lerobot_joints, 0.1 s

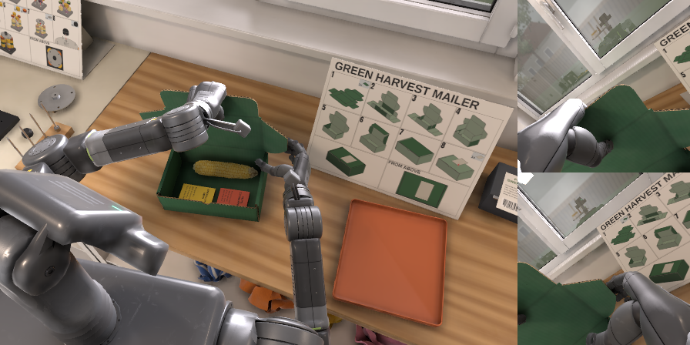R joints 7 12 -10 119 16 -42 78, 523 -115 918, 54 80 -28, 83 -56 0, 66, tips 15 6 125, 21 87 125, 4 88 126, -13 90 122, -28 90 109. L joints 71 16 -66 106 14 -96 69, 556 13 998, 38 2 -93, -93 -4 -38, 0, tips 16 -37 123, 21 -49 125, 5 -50 124, -11 -50 121, -28 -75 110. Torso joints 268. Base. Camera -73 -234 1728, 55 14 -83, 21 -98 -3
{"right_j1.pos": 6.9, "right_j2.pos": 12.1, "right_j3.pos": -9.9, "right_j4.pos": 118.6, "right_j5.pos": 16.3, "right_j6.pos": -42.0, "right_j7.pos": 78.3, "right_grip.pos": 69, "right_thumb_x.pos": 14.9, "right_thumb_y.pos": 6.5, "right_thumb_z.pos": 124.6, "right_index_x.pos": 21.0, "right_index_y.pos": 87.3, "right_index_z.pos": 125.4, "right_middle_x.pos": 4.1, "right_middle_y.pos": 88.5, "right_middle_z.pos": 125.5, "right_ring_x.pos": -12.8, "right_ring_y.pos": 90.4, "right_ring_z.pos": 121.6, "right_little_x.pos": -27.9, "right_little_y.pos": 90.2, "right_little_z.pos": 108.9, "left_j1.pos": 71.3, "left_j2.pos": 16.5, "left_j3.pos": -65.9, "left_j4.pos": 106.0, "left_j5.pos": 13.9, "left_j6.pos": -96.2, "left_j7.pos": 68.5, "left_grip.pos": 0, "left_thumb_x.pos": 15.5, "left_thumb_y.pos": -37.2, "left_thumb_z.pos": 123.5, "left_index_x.pos": 20.9, "left_index_y.pos": -48.6, "left_index_z.pos": 125.0, "left_middle_x.pos": 4.8, "left_middle_y.pos": -49.8, "left_middle_z.pos": 124.3, "left_ring_x.pos": -10.7, "left_ring_y.pos": -49.7, "left_ring_z.pos": 121.4, "left_little_x.pos": -27.6, "left_little_y.pos": -74.7, "left_little_z.pos": 109.6, "t1.pos": 268.3, "forward.pos": 0.0, "left.pos": 0.0, "turn_left.pos": 0.0}

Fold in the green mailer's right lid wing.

{"right_j1.pos": 2.3, "right_j2.pos": 8.1, "right_j3.pos": -11.8, "right_j4.pos": 123.1, "right_j5.pos": 4.3, "right_j6.pos": -42.8, "right_j7.pos": 84.2, "right_grip.pos": 69, "right_thumb_x.pos": 15.3, "right_thumb_y.pos": 5.7, "right_thumb_z.pos": 124.0, "right_index_x.pos": 21.0, "right_index_y.pos": 87.5, "right_index_z.pos": 125.5, "right_middle_x.pos": 3.7, "right_middle_y.pos": 88.1, "right_middle_z.pos": 125.9, "right_ring_x.pos": -11.9, "right_ring_y.pos": 87.0, "right_ring_z.pos": 121.7, "right_little_x.pos": -27.8, "right_little_y.pos": 89.6, "right_little_z.pos": 108.7, "left_j1.pos": 70.9, "left_j2.pos": 16.5, "left_j3.pos": -66.3, "left_j4.pos": 105.6, "left_j5.pos": 13.5, "left_j6.pos": -95.9, "left_j7.pos": 68.9, "left_grip.pos": 0, "left_thumb_x.pos": 20.5, "left_thumb_y.pos": -72.4, "left_thumb_z.pos": 104.5, "left_index_x.pos": 18.0, "left_index_y.pos": -22.7, "left_index_z.pos": 110.1, "left_middle_x.pos": 4.9, "left_middle_y.pos": -43.7, "left_middle_z.pos": 121.1, "left_ring_x.pos": -10.8, "left_ring_y.pos": -42.6, "left_ring_z.pos": 117.4, "left_little_x.pos": -27.3, "left_little_y.pos": -74.5, "left_little_z.pos": 109.6, "t1.pos": 267.4, "forward.pos": 0.0, "left.pos": 0.1, "turn_left.pos": 0.0}
